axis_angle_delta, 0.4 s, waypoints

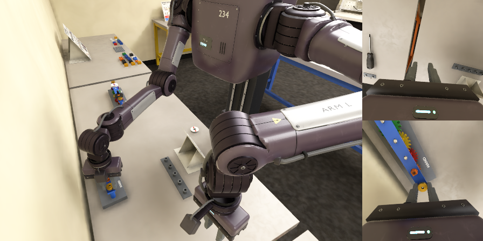R 565 -20 87, -1 0 -100, -85 52 1, 24. L 430 344 211, 0 0 -100, 0 -100 0, 28. Base. Camera 630 475 699, -49 -63 -60, -79 61 0

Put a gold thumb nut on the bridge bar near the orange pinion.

right position: 0.0 -0.1 0.0; rotation: -0.27 0.31 -0.91 0.2; gripper: 3.8
left position: 0.0 0.0 0.0; rotation: 1.00 -0.05 0.01 0.1
base: 0.0 0.0 0.0
